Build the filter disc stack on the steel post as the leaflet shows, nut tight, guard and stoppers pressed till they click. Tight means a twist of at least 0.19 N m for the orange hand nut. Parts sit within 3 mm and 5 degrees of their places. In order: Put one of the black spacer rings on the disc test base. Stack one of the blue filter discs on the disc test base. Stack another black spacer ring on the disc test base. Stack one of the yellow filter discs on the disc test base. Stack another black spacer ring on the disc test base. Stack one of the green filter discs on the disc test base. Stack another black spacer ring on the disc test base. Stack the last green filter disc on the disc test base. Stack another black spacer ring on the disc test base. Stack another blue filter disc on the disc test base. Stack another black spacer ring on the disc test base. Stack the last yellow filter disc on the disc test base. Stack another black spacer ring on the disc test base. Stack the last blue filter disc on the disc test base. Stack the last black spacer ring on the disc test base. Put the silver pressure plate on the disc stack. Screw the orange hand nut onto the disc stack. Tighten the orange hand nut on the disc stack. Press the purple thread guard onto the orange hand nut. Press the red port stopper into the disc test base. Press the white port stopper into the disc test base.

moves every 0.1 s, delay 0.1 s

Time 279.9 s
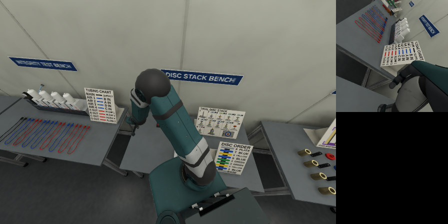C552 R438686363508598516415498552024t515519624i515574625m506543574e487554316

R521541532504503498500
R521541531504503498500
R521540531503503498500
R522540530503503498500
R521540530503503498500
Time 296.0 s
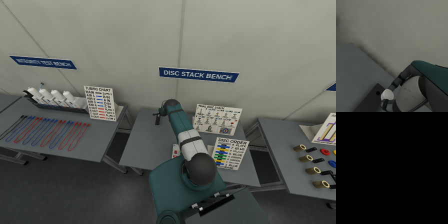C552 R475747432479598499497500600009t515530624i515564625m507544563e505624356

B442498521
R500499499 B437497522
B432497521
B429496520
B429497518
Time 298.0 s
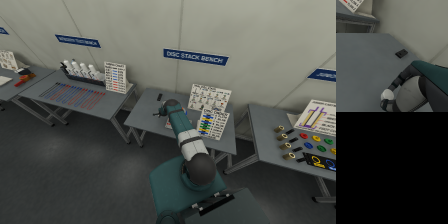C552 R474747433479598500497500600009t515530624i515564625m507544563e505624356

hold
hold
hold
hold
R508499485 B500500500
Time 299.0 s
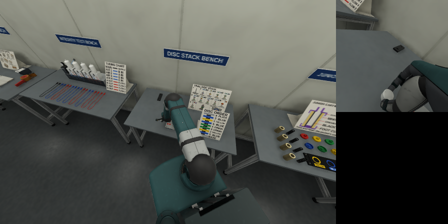C552 R484745414479598501500499600009t515530624i515564625m507544563e506613357

R530496454499504500500
R532496455500505500500
R535497458500506500500
R538497461499507500500
R543498467499509500500
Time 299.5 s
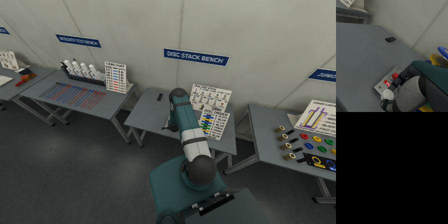C552 R503743389479598503510500599009t515530624i515564625m507544563e515604358

R547498474499511500500
R551499483500512500500
R554500492500514499500
R555503503499514499500
R553504514499513500500
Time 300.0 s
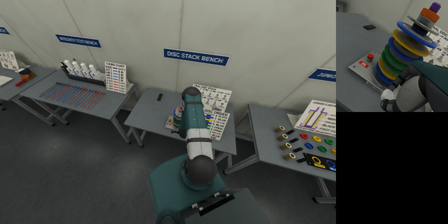C552 R529743382480598507532500595009t515530624i515564625m507544563e534604359

R548505526500511500500
R543506534500509499500
R538506540500507499500
R534505542500505499500
R527504538500504500500
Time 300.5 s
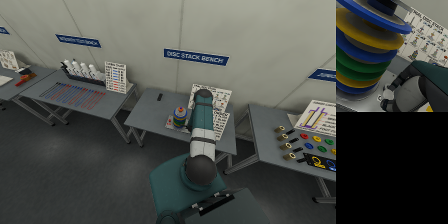C552 R550746400481598509546500589009t515530624i515564625m507544563e547608358

R520502531
R511501518
R505500506
hold
R501500499501500500500
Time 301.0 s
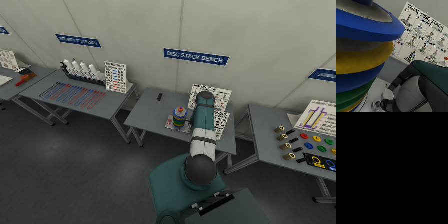C552 R555747409482598510548501587009t515530624i515564625m507544563e549610358

hold
hold
R498512501
R497524502500499500500
R497526501
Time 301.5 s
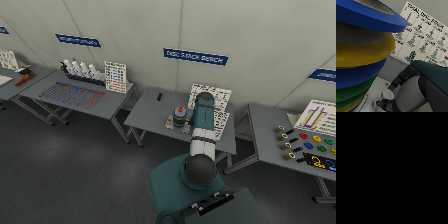C552 R554752409482598510548500588009t515530624i515564625m507544563e549615358

R499519500
R500510499
hold
Rt501509498i502489497m500501500
hold
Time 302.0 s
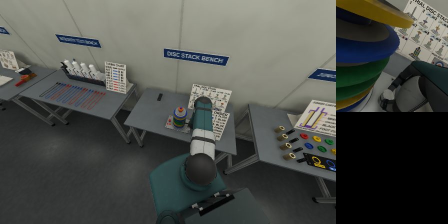C552 R554757409482598510548500588009t515530624i515564625m507545563e549620358

R500500500t501513497i502486496
R500503500t503523492i504477491m500500501
R500506500t504530488i506470486
R500508500
R500509500t503531487i505470486
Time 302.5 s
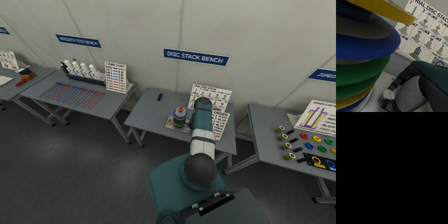C552 R554758410482598511548499588008t516530624i515563624m507545564e549622358

R500509499m500500499
hold
R499508500
hold
R499507500
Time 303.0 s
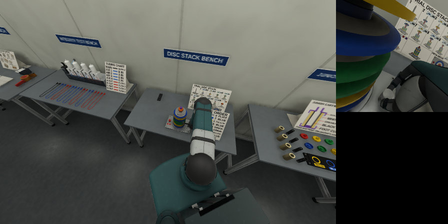C552 R554758410482598511548499588008t516531624i517563625m507545563e549622359

R499505500
R499502500
R499499500
R499497500
R499497500
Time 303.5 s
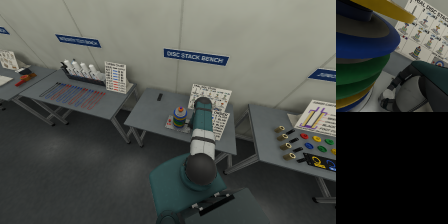C552 R554758409482598510548500588008t515531624i517563625m507545563e549621358

hold
hold
R499498500t502517495i501484495
R500497500t501500500i500499500
R501486499t500498500i500502500
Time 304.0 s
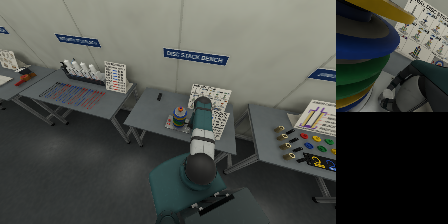C552 R554757409482598510548500588010t515530624i517565625m507545563e549621358

R503473498500501500500t500496500i501503500
R504464497t500488500i500510500m500499503
R504464495t500490500i499508500m500499507
R501470484499501500500i498506500m500498507
R497477472m499500506
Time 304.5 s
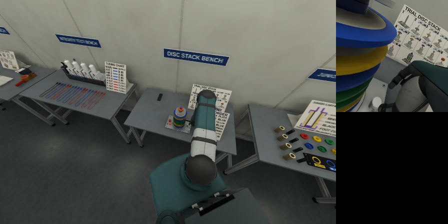C552 R556741406482598510549500587024t515519624i516574625m507543569e550604357

R493483462500501500500m499500505
R491488459
R491493463
R493495471m500500501
R496497484
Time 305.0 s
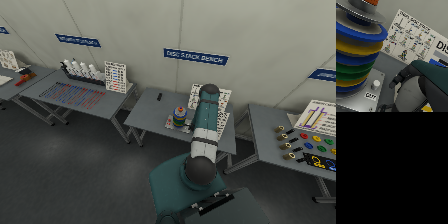C552 R552735387482598511550499587025t515519624i516575625m506543574e551596355

hold
hold
hold
hold
hold
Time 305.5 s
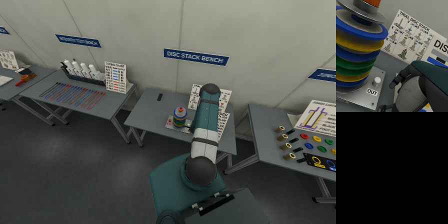C552 R552735386482598511550500587025t515519624i516575625m506543574e550596355

hold
hold
hold
hold
hold
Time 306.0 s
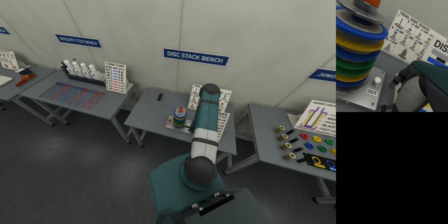C552 R552735386482598511550500587025t515519624i516575625m506543574e550596355

done
